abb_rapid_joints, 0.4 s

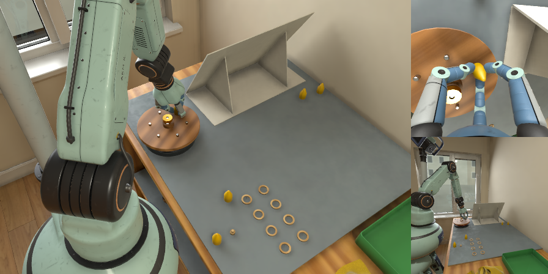R joints -50 36 124 -80 10 157, 320 341 83, 27 13 -95, 85 -49 18, 18, tips 0 -17 145, 14 9 146, -14 9 146. Torso joints 321. Base. Camera 0 -366 844, 33 56 -76, 85 -52 -1
MoveAbsJ [-49.8,35.6,124.1,-80.2,10.1,156.5], vmax, fine, tool0;
g_MoveTo 17.5;
Set_thumb [0.0,-17.1,145.0];
Set_index [14.4,8.9,145.6];
Set_middle [-13.5,9.1,145.8];
Set_torso [321.2];
Set_base [0.0,0.0,0.0];

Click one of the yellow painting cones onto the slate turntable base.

MoveAbsJ [-49.8,35.0,124.1,-76.0,10.2,152.2], vmax, fine, tool0;
g_MoveTo 2.8;
Set_thumb [0.0,5.8,131.6];
Set_index [-14.7,-9.1,123.7];
Set_middle [15.0,-9.6,124.1];
Set_base [0.2,0.1,0.0];
